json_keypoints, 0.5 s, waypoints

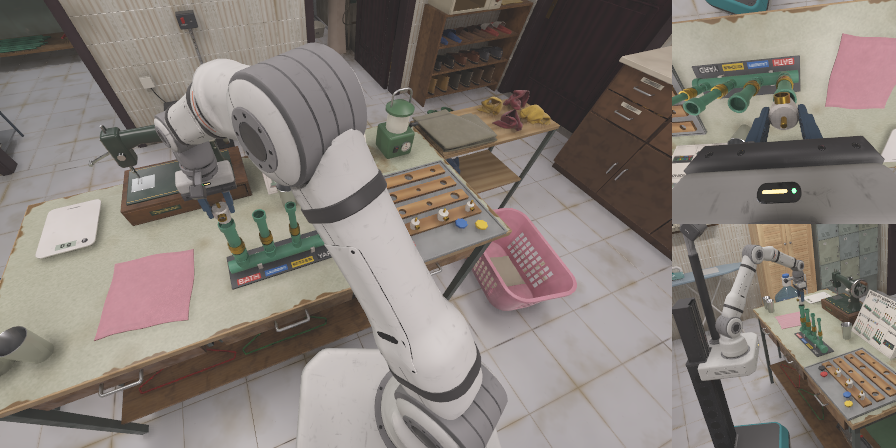R 457 434 276, 0 0 -100, -37 93 0, 39. Camera -1 151 805, 62 1 -78, 1 -100 0
{"arm": {"points": [457.2, 434.3, 396.2, 467.7, 406.8, 276.2, 446.2, 461.5, 276.2]}}

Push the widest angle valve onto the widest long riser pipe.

{"arm": {"points": [455.4, 435.9, 387.4, 463.8, 412.7, 267.4, 446.5, 458.7, 267.4]}}
